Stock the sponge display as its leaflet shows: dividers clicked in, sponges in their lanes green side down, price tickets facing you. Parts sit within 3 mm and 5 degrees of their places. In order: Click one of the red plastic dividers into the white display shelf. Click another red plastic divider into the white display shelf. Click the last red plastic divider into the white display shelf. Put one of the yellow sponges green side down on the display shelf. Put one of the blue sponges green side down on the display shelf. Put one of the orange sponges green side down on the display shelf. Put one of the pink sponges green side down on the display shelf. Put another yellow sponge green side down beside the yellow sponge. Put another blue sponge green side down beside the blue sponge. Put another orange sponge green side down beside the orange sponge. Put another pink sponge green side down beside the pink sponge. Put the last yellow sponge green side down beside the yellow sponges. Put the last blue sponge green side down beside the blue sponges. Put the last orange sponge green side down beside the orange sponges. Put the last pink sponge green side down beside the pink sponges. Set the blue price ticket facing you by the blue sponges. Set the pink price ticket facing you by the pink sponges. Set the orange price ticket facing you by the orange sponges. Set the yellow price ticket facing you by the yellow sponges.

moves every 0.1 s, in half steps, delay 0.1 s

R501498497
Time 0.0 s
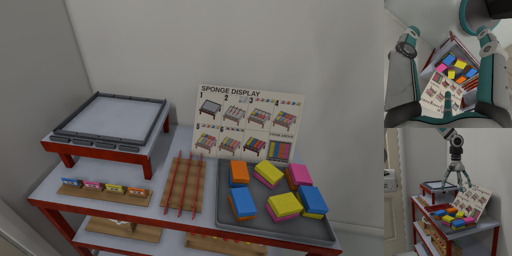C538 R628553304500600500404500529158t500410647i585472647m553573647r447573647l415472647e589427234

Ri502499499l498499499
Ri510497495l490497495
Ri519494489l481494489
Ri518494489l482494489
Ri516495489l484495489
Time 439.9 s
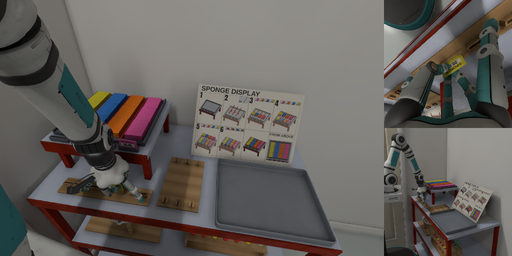C538 R444635340497599516515484598001t500493645i597469642m506507647r494507648l410471645e454485281

R502478499
R502474496
R499464496
R492452496
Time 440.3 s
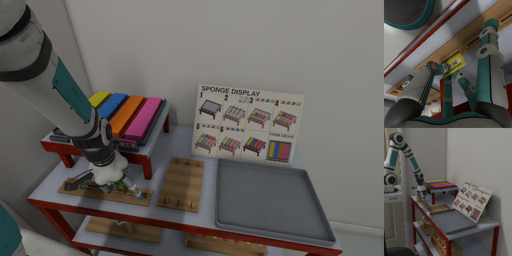C538 R444630340497599516515484598001t500493645i597469642m506507647r494507648l411471645e455483274

R480446499
R463446503498500501500
R453446505
R448446506
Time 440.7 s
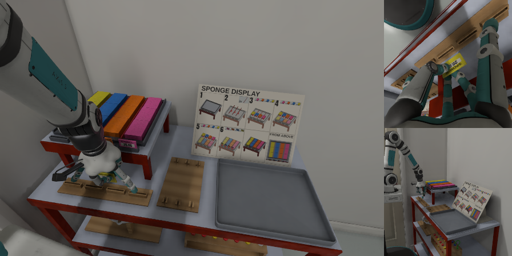C538 R439620340497599516515484598001t500493645i597469642m506507647r494507648l411471645e456481266

R448448506
R450450505
R450448505
R450446507499500503500
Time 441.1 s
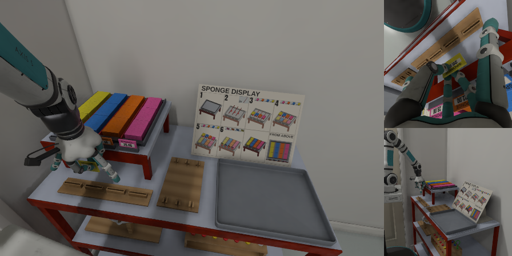C538 R427608341497599516515485598001t500493645i597469642m506507647r494507648l411471645e456480258

R450448507r510488491
R448448506
R450448507498498501500
R451452514
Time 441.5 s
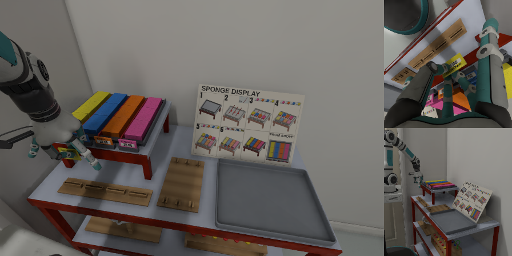C538 R415597343497599516515485598001t500493645i597469642m506507647r494507648l411471645e456480257

R456462520497500502500
R460472530
R468480538498500501500
R476488543498500501500
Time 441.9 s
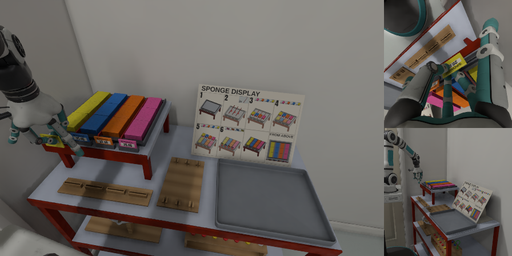C538 R406589348496599514515487598001t500493645i597469642m506507647r494507648l411471645e453481262

R480494542497500502500
R484498537
R485500534498500501500
R487502531
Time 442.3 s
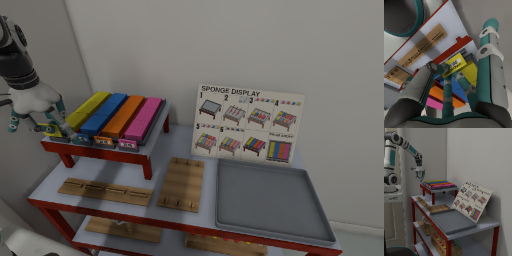C538 R401589357495599512515489598001t500493645i597469642m506507647r494507648l411471645e448482271

R492506524
R496514515500500500500t499512492m489487489r509489491
R499518506
R500516500
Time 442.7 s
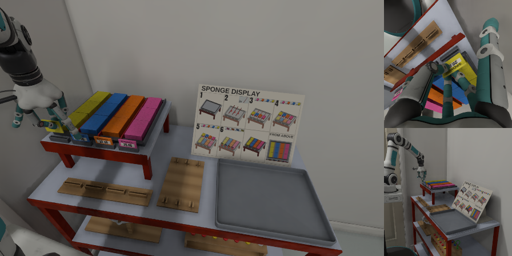C538 R399591362495599511515490598001t500493645i597469642m505508647r494507648l411471645e446484275

R502514496
R502510496
R502506499
hold
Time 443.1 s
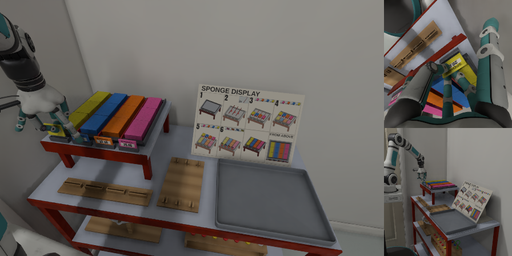C538 R399594362495599511515490598001t500493645i597469642m505508647r494508648l411471645e445484276

hold
hold
hold
R503500498499498503500
R503504498
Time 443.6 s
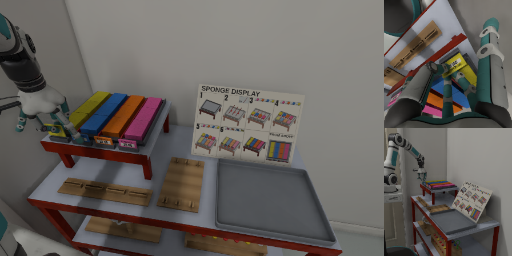C538 R399594362495599511515490598001t500493645i597469642m505508647r494508648l411471645e445484276

R503504498499500503500
R502504496501500502500
R502504496
R501506497
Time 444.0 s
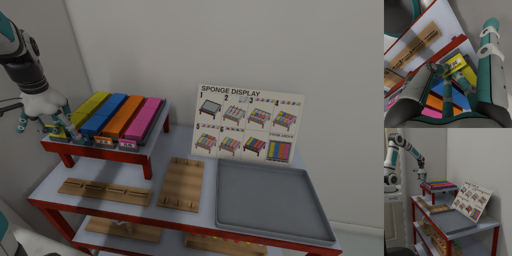C538 R399596362493599511514490599001t500493645i597469642m505508647r494508648l411471645e446484276

R502506499t499512492m490486488r510490492
R502504499t499512492
Rt499512492
Rt499512492m489486489
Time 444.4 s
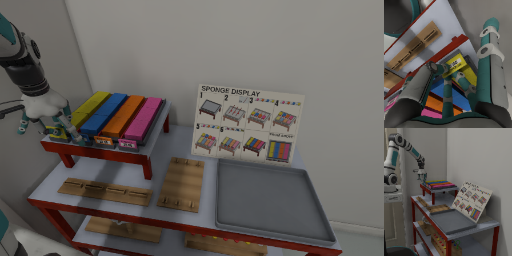C538 R399597362494599511514490599001t500493645i597469642m505508646r494508648l411471645e445485277

Rt499512492
Rt499512493
Rt499512493
Rt499512493
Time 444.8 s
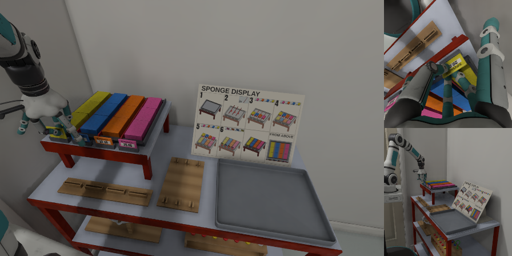C538 R399597362494599511514490599001t500493645i597469642m505508647r494508648l411471645e445485277

R501500497t499512492
R501502497t499512492
R503504498t499512492
R503506498t499512492
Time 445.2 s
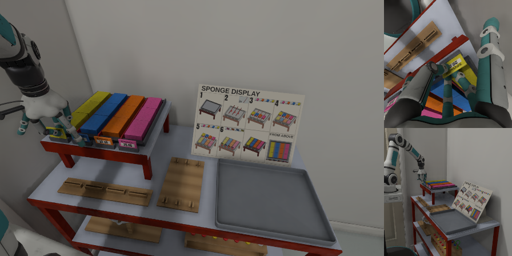C538 R399598362494599511514490599001t500493645i597469642m505508647r494508648l411471645e445485277

R502506499t499512492
R502506499t499512492
R502504499t498512492m489485488
R501504497t498512492
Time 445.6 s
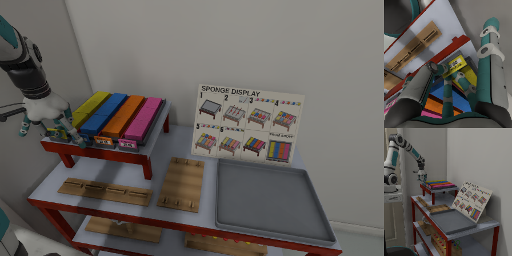C538 R399599362494599511514490599001t500493645i597469642m505508647r494508648l411471645e445485278

R501506497t498512492
R501506497t498512492
Rt498512493r509490493
R502504496t498512493m489486489
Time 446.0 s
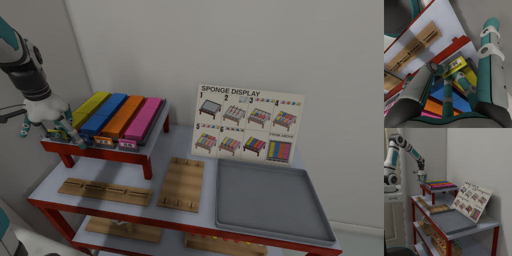C538 R399600362493599511514490598001t500494645i598468642m505508647r494508648l411471645e445485278

Rt498512493
Rt498512492
R502502499t498512492
Rt498512492
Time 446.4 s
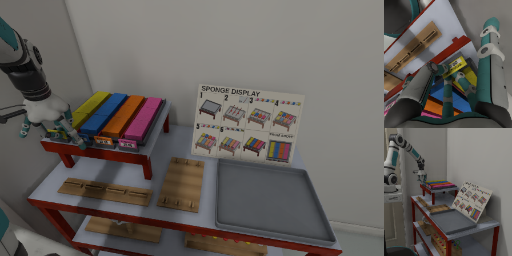C538 R399600362493599511514490598001t500494645i598468642m505508647r494508648l411471645e445485278

R502500499t498512492m489485488
R503498498t498512492
Rt498512492
R502498499t498512492
Rt498512492
Rt498512492
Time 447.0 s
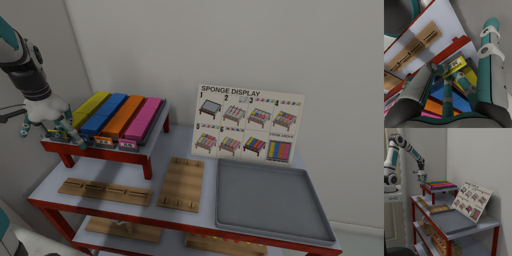C538 R399600362494599511514490599001t500494645i598468642m505508647r494508648l411471645e445485278

Rt499509494m491488491r507492494
Rt500503498i501500500m497496497r502497498
Rt500499500m500501500r500501500
Rr500501500
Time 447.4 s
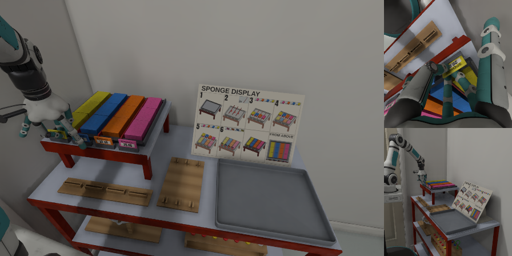C538 R399600362494599511514490599003t500492645i598469642m506509647r493509649l411471645e445485278

Rm500501500r500501500
Rt500499499i499500501m500500499r500500499
Rt500497500i500500501m502502499r499502499l498500499
Rt500491500i505498496m504504499r496505498l491497495
